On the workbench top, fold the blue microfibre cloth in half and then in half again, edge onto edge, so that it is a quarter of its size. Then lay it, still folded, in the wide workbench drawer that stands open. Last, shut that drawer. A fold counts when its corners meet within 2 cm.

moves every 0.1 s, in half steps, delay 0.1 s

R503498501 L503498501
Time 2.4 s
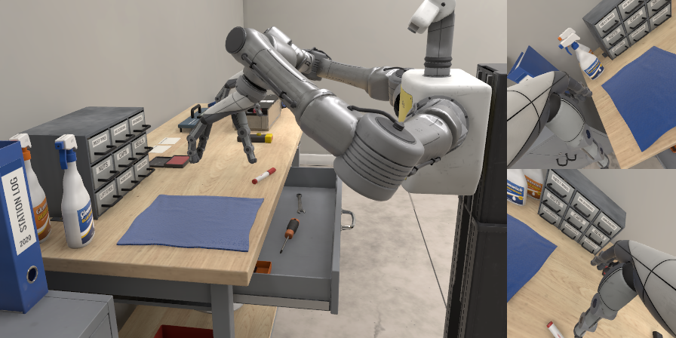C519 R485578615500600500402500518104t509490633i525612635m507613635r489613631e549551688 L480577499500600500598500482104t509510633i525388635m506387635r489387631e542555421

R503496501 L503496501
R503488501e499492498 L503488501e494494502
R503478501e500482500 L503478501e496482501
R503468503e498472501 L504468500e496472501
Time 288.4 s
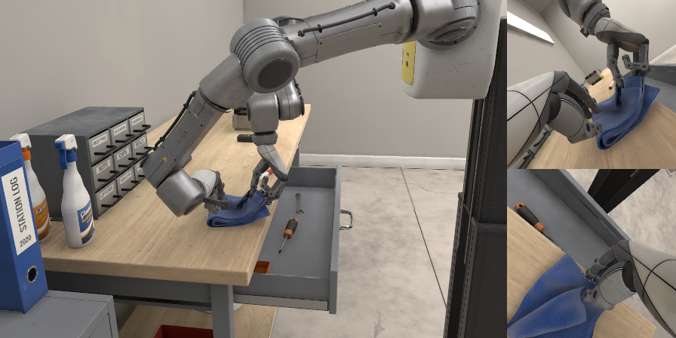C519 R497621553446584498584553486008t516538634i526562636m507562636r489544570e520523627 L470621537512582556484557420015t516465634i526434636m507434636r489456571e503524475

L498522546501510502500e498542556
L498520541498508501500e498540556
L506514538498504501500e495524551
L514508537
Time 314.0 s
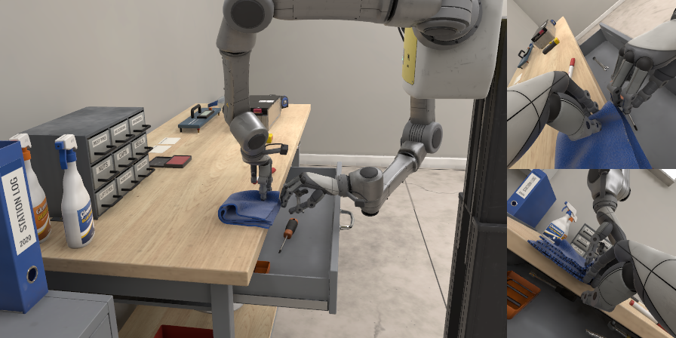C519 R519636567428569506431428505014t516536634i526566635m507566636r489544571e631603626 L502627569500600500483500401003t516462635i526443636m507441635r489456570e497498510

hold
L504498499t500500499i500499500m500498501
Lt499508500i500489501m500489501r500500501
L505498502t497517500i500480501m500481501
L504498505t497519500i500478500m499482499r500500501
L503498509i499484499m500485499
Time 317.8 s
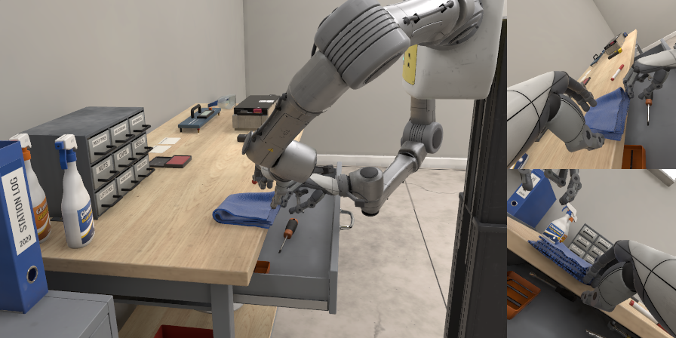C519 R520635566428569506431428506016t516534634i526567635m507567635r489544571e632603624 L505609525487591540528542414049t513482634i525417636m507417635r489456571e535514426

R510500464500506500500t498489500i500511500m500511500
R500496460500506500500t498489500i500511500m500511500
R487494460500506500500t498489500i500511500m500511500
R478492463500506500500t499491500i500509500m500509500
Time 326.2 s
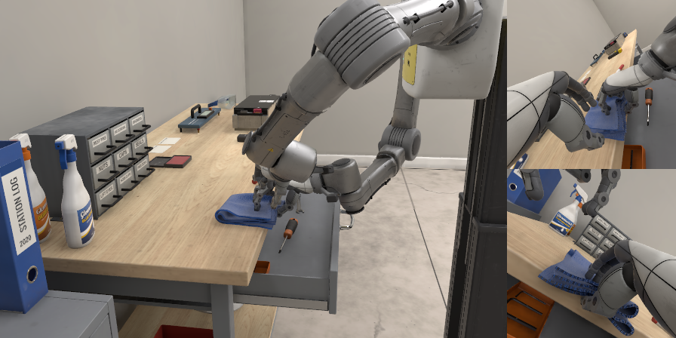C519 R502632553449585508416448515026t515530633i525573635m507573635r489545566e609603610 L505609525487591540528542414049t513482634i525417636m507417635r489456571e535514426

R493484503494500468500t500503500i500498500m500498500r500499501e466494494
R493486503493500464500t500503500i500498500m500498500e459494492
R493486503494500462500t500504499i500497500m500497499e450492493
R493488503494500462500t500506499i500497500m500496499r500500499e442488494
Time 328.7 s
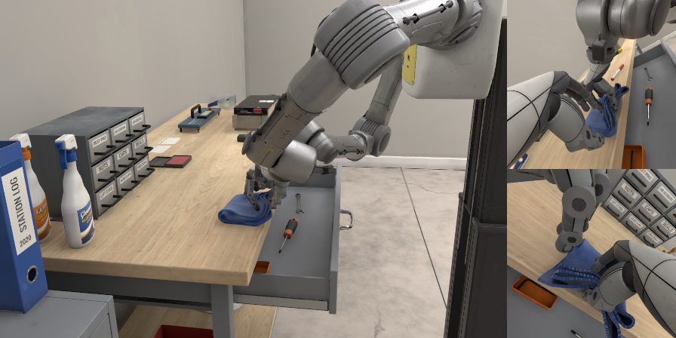C519 R500628553499600500401499517006t517540633i526563635m507563634r489546561e586598611 L505609525487591540528542414049t513482634i525417636m507417635r489456571e535514425

Rt501516494i498491497m500492496
Rt501516494
R501486502t501516494e482494509 L506496487500498500500t500503500i500497500m500496500
R499470503501500504500t501516494m499492497e467490521 L510490469500496500500t499507500i500493500m500493500
R499448503500498506500t501516494e465488520 L516486441498494501500t498510500i500490500m500490500
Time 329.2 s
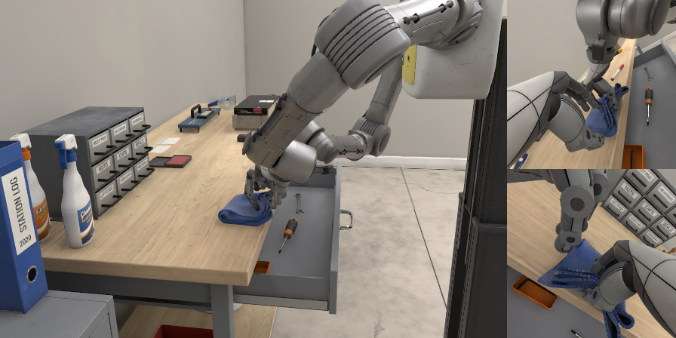C519 R500626553499600500401499517006t517541633i525563635m507563634r489546561e583597613 L506609523486591540529542414052t513483634i525415636m507415635r489456571e538512424

R498428501501496508500t501516494r500500499e471488509 L523484419497494499500t498511499i500489499m500489500
R503414497501488508500t501516494e472488506 L532486409497492499500t498511499i500489499m500489500
R509406495502478510500t501516494 L538492407495492498500t498511500i500489500m500489500
R515420490501470508500t501516494 L548504412495492498500t498511500i500489500m499489500
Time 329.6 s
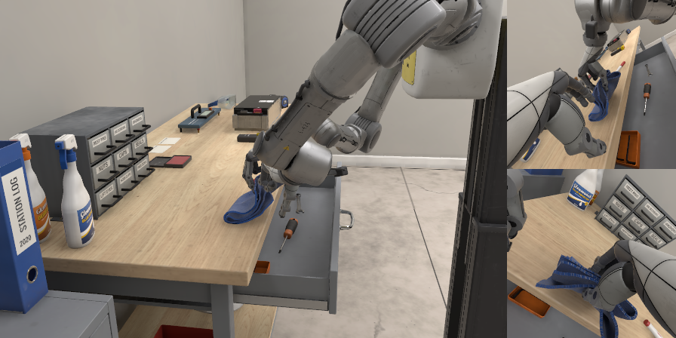C519 R500609552492600500401492508006t517541633i525563635m507563635r489546560e578595616 L512606503484592537535540415083t511498634i525399635m507400635r489456571e549503416

R519440487500466506500t501516494 L555514420494492496500t498511500i500489500m499489500
R522462483499462503500t501516494 L561522424492492496500t499508499i500495500m500491500
R521472482499462503500t501516494 L565526427492492496500i500497500m500495500
R523478481499462503500t501516494e479488536 L565528429492492495500i500498500
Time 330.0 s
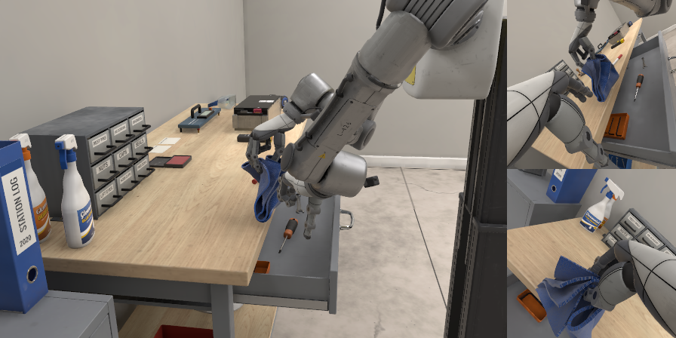C519 R503600549489599498402489485005t517541633i525563635m507562635r489546560e575594620 L522610488484593533540536416104t509509633i525390635m507388635r489456571e561498412

R523484481499460503500t501516494e462476553 L567528428492494495500
R523488481498460501500t501516494e458472554 L566528431492494496500
R521490482498460501500t501516494e470478541 L564528431490492497500
R522492479498460501500t501516495e480482531 L558524438492492496500
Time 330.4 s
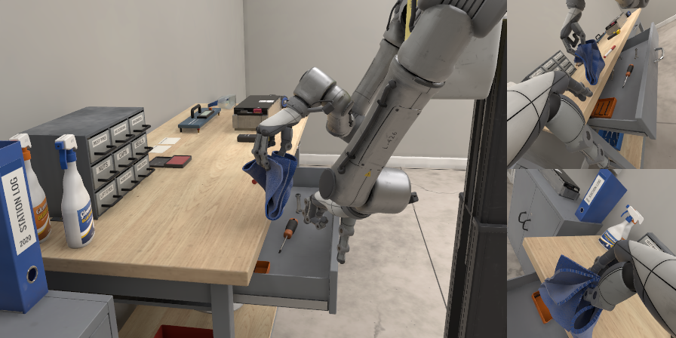C519 R508597544488599495410487458005t517541633i525563635m507562635r489546560e568589630 L536616473486595527545530416104t509510633i525389635m507388635r489456571e567496410

R522494479498462501500t501515495e481484529 L549520448494494496500
R522498479497462499500t501515495 L533512468
R520500480496460500500t501514495 L515504490497500499500
R520502480496460501500t501513495i499491497
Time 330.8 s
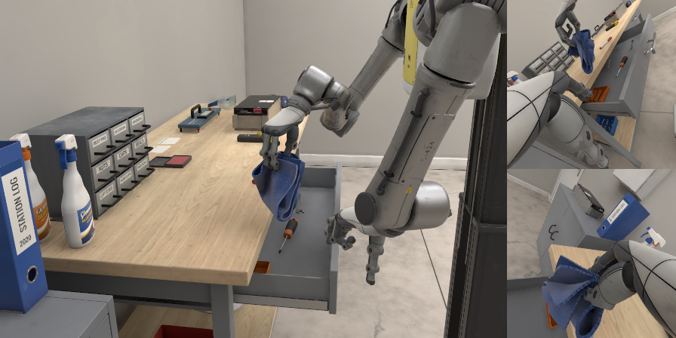C519 R512596539489599491426486434005t517542633i525564635m507562635r489546560e564586636 L544620463487596523549527417104t509510633i525389635m507388635r489456571e570496409

R520504480496460501500t501512496m500493497 L501498504
R521504477497460499500t501511496i499492497
R521506477497460499500t501511497i499492498m500494498
R521508477496460501500t501510497
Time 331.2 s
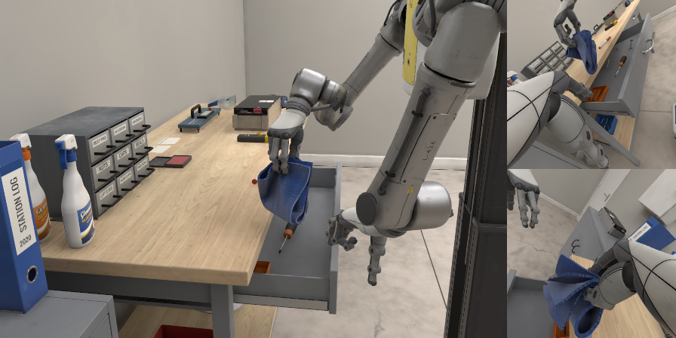C519 R516597534492599487448485416005t517541633i525564635m507562635r489546560e559581640 L544620463487597522549526416104t509510633i525389635m507388635r489456571e570496409

R521510477496462501500t501510497
R518510480497466499500t501509497i499493498
R515508484497470499500t500507498i499494498m500495498
R512506487497474499500t500505499i500495499m500497499
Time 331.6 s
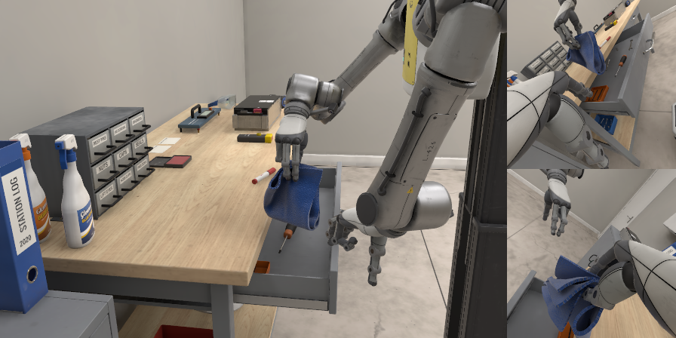C519 R520599529495599484472484406006t517540634i525563636m507562635r489546560e553576642 L544620463487597522549526416104t509510633i525389635m507388635r489456571e570496409

R511504489498480501500t500504499i500496499r500500501
R508502493498488501500t500503499i500497499r500499503
Rt500503499r500499504
Rm500498499r500499504
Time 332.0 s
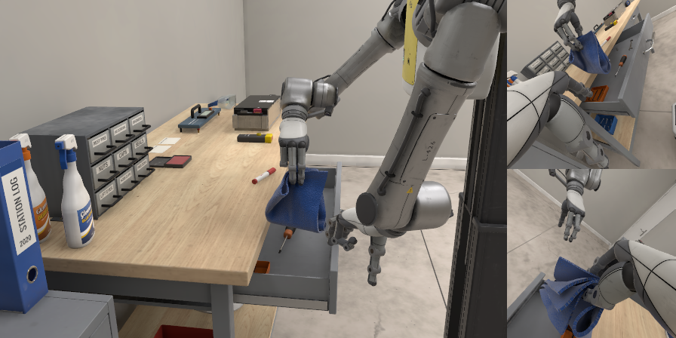C519 R522601527497598483484482403007t517539634i526563636m507562636r489546562e551574642 L544620463487597522549526417104t509510633i525389635m507388635r489456571e570496409

Rt500502499r500499504
Rt500502500r500499503
Rr500499503
Rt500505499m499497499
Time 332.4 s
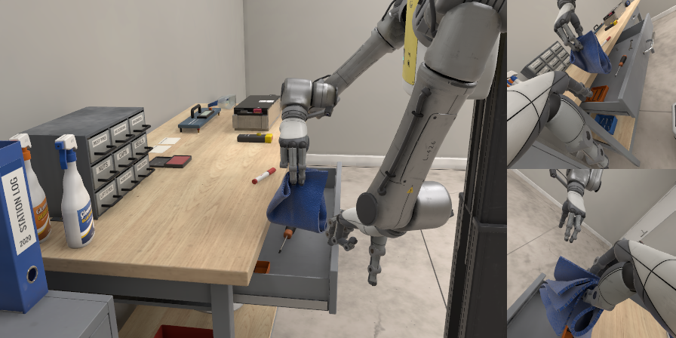C519 R522601527497598483483482403008t516538635i526562636m507562636r489544567e551574642 L544620463487597522549526417104t509510633i525389635m507388635r489456571e570496409

hold
Rt500504499m500498499
Rt500503499
hold
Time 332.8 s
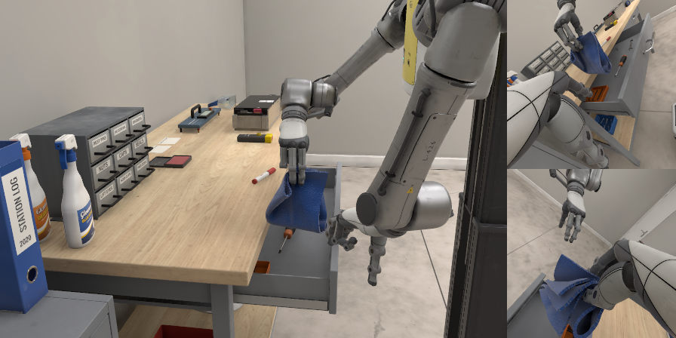C519 R522601527497598483483482403008t516538635i526562636m507562636r489544568e551574642 L544620463487597522549526417104t509510633i525389635m507388635r489456571e570496409

Rt500502500i500498500r500500501
hold
hold
Rr500500501
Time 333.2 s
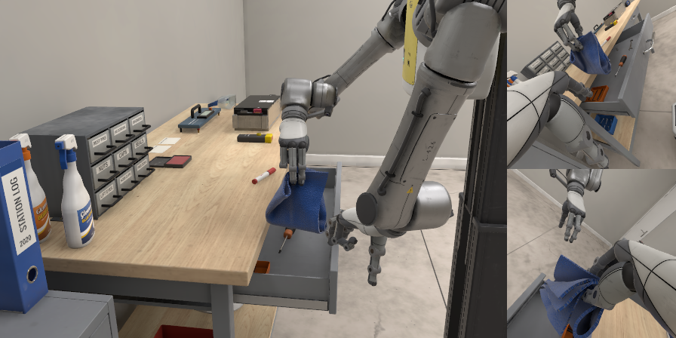C519 R522601527497598483483482403009t516537635i526562636m507562636r489544568e551574642 L544620463487597522549526417104t509510633i525389635m507388635r489456571e570496409

hold
hold
hold
Rr500500501
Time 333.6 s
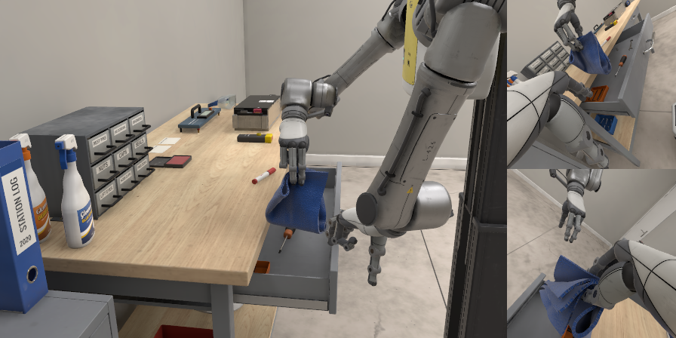C519 R522601527497598483483482403008t516537635i526562636m507562636r489544569e551574642 L544620463487597522549526417104t509510633i525389635m507388635r489456571e570496409

hold
hold
hold
hold
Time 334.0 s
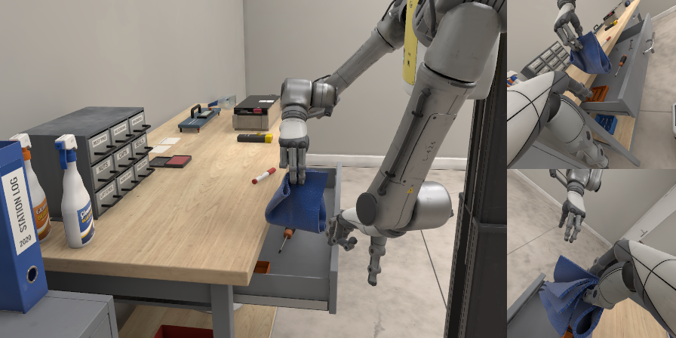C519 R522601527497598483483482403008t516537635i526562636m507562636r489544570e551574642 L544620463487597522549526417104t509510633i525389635m507388635r489456571e570496409

hold
hold
hold
hold
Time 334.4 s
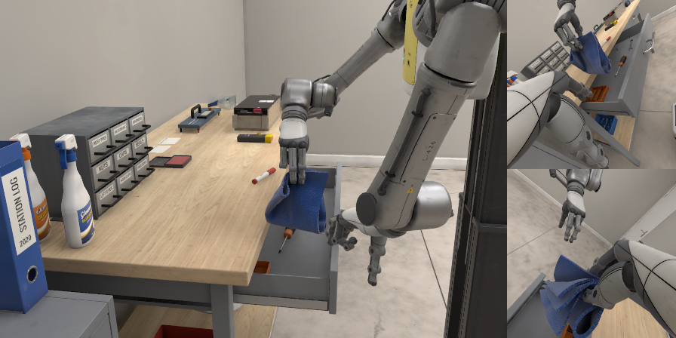C519 R522601527497598483483482403008t516537635i526562636m507562636r489544570e551574642 L544620463487597522549526417104t509510633i525389635m507388635r489456571e570496409

hold
hold
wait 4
R503504501510500498500
R502510499520500497500
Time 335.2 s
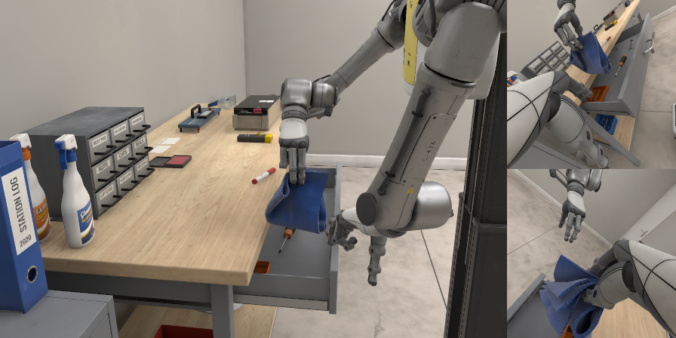C519 R522601527497599485483485403009t516537635i526562636m507562636r489544570e550573641 L544620463487597522549526416104t509510633i525389635m507388635r489456571e570496409

R501514497526500497500
R501518497530500495500
R503518497532500494500
R502518499534500494500
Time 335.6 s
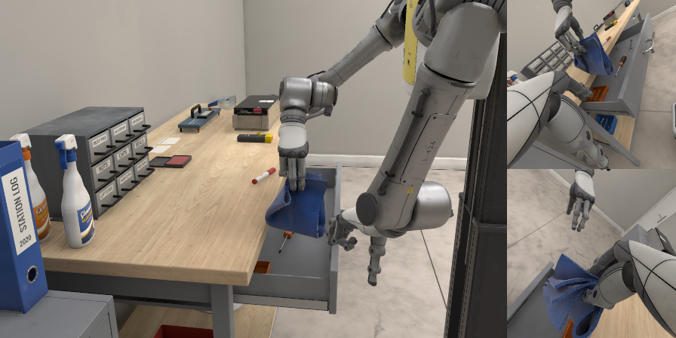C519 R521605527501600506483506402009t516537635i526562636m507562635r489544570e543568633 L544620463487597522549526416104t509510633i525389635m507388635r489456571e570496409

R504520499534500494500
R503520497532500494500
R503520497532500494500
R502520499532500494500t501504499
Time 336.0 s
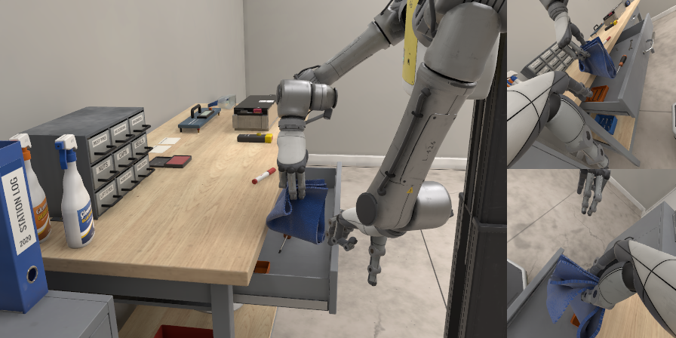C519 R522610527505595530484531406009t516537635i526562636m507562635r489544570e537562622 L544620463487597522549526416104t509510633i525389635m507388635r489456571e570496409

R502518499528498496500
R502512499525498497500
R502506499515500499500
R503500501
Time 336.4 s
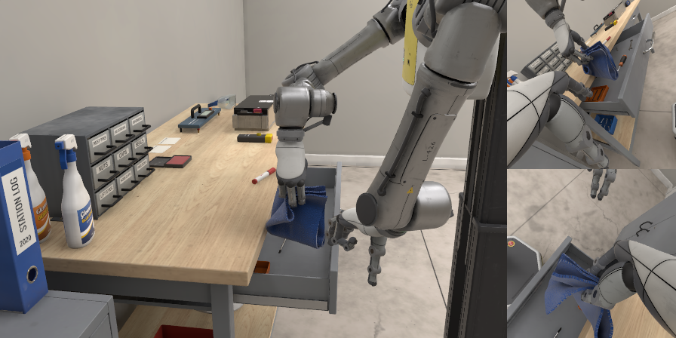C519 R522613527508588546485547413009t516537635i526562636m507562635r489544570e534558613 L544620463487597522549526417104t509510633i525389635m507388635r489456571e570496409

hold
hold
hold
hold
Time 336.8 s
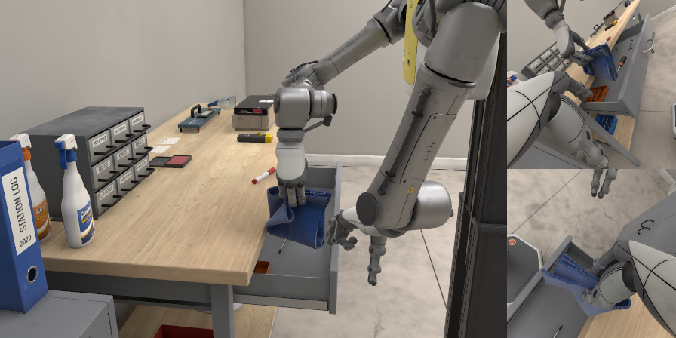C519 R522613528508588546485547413009t516537635i526562636m507562635r489544570e534558613 L544620463487597522549526416104t509510633i525389635m507388635r489456571e570496409

hold
hold
hold
hold
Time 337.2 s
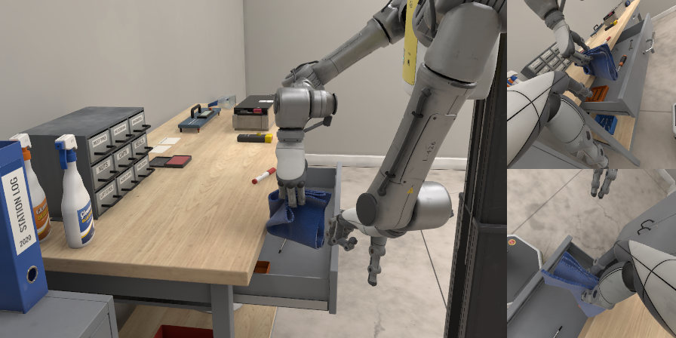C519 R522613528508588546485547413009t516537635i526562636m507562635r489544570e534558613 L544620463487597522549526417104t509510633i525389635m507388635r489456571e570496409

hold
hold
hold
hold
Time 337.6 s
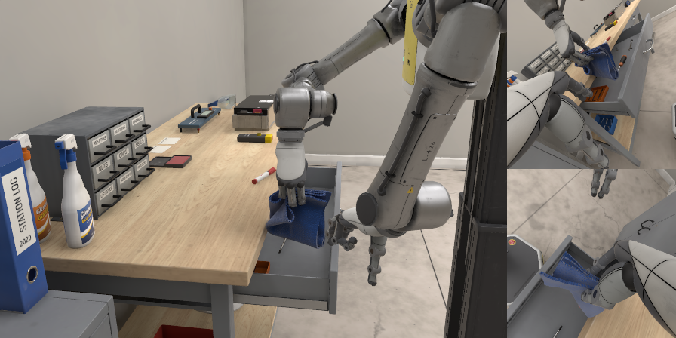C519 R522613528508588546485547413009t516537635i526562636m507562635r489544570e534558613 L544620463487597522549526417104t509510633i525389635m507388635r489456571e570496409

hold
hold
hold
hold
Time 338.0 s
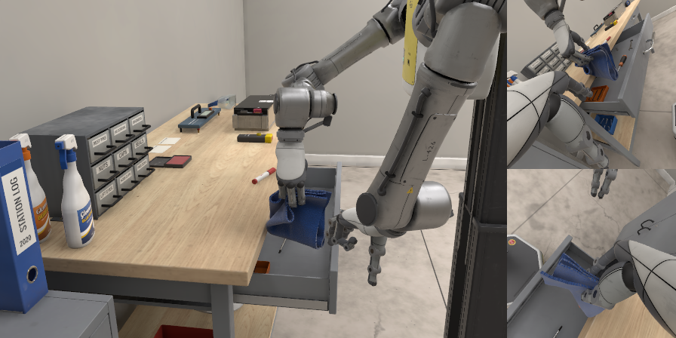C519 R522613528508588546485547413009t516537635i526562636m507562635r489544570e534558613 L544620463487597522549526417104t509510633i525389635m507388635r489456571e570496409

hold
hold
hold
hold
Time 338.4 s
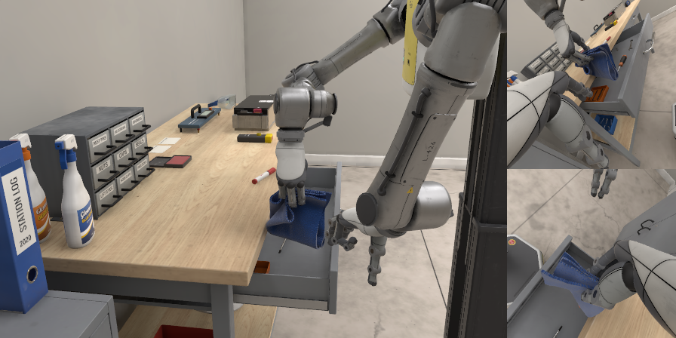C519 R522613528508588546485547413009t516537635i526562636m507562635r489544570e534558613 L544620463487597522549526417104t509510633i525389635m507388635r489456571e570496409

hold
R504514492496496501500
R504530482494492500500
R502544471490490502500
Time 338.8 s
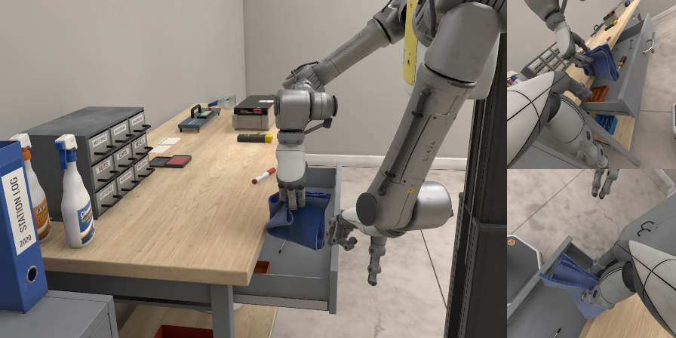C519 R522617526506589545488545412009t516537635i526562636m507562635r489544570e535559612 L544620463487597522549526416104t509510633i525389635m507388635r489456571e570496409

R503552467486488503500
R501560470484486502500e504504488
R501562474484484502500e490484491
R497556482484486502500e489482493
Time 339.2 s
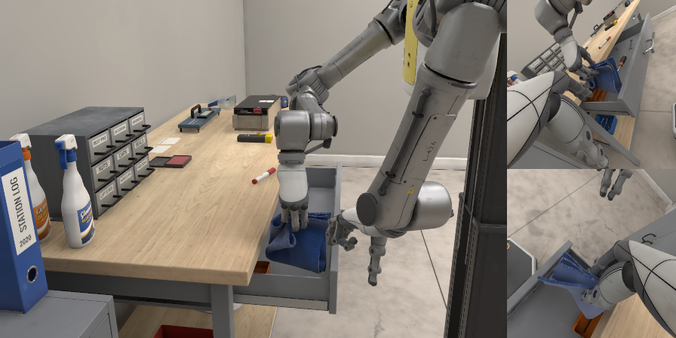C519 R521629519502593536496536407008t516537635i526562636m507562635r489544570e536560609 L544620463487597522549526417104t509510633i525389635m507388635r489456571e570496409

R500548487485488501500e492486495
R500538494487490500500e494492496
R500528496489492500500e499496496
R501514497494496500500e500498496 L503498501
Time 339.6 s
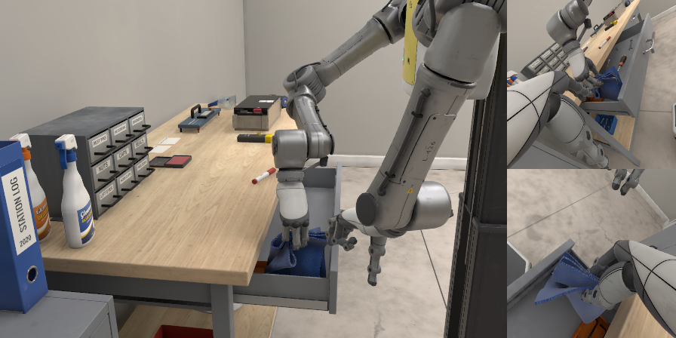C519 R520639516499596528504528404008t516537635i526562636m507562635r489544570e535558608 L544620463487597522549526416104t509510633i525389635m507388635r489456571e570496409

hold
hold
R501498504
hold
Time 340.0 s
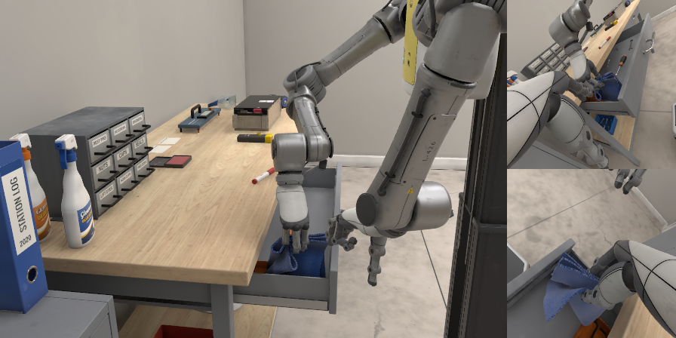C519 R520639516499596528504528404008t516537635i526562636m507562635r489544570e535558609 L544620463487597522549526417104t509510633i525389635m507388635r489456571e570496409

hold
hold
hold
hold
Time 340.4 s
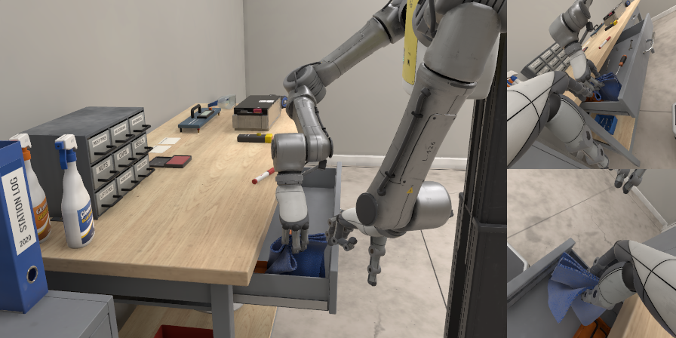C519 R520639516499596528504528404008t516537635i526562636m507562635r489544570e535558609 L544620463487597522549526417104t509510633i525389635m507388635r489456571e570496409

hold
hold
hold
hold
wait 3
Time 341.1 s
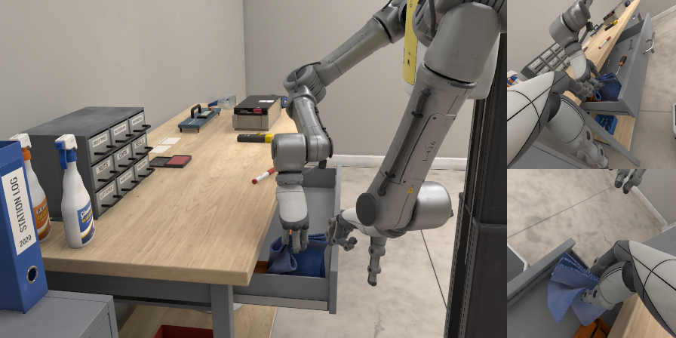C519 R520639516499596528504528404008t516537635i526562636m507562635r489544570e535558609 L544620463487597522549526417104t509510633i525389635m507388635r489456571e570496409

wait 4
R503496501501500502500
R503492497506498511500
R504488494514498520500
R504486492521498526500
R504486492521498528500
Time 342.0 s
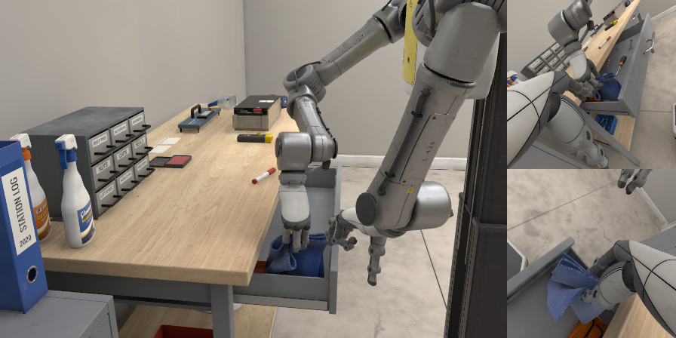C519 R520637515487592536501536407008t516537635i526562636m507562635r489544570e534556604 L544620463487597522549526416104t509510633i525389635m507388635r489456571e570496409

R503484490519498527500
R502486493518500525500
R501490497513500517500
hold
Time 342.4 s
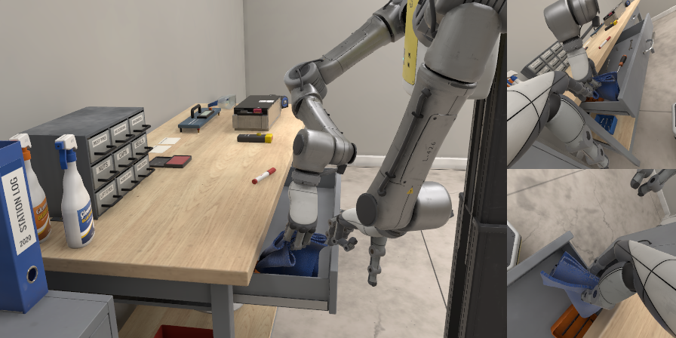C519 R519635514473585546495546412008t516537635i526562636m507562635r489544570e535554597 L544620463487597522549526417104t509510633i525389635m507388635r489456571e570496409

hold
hold
hold
hold
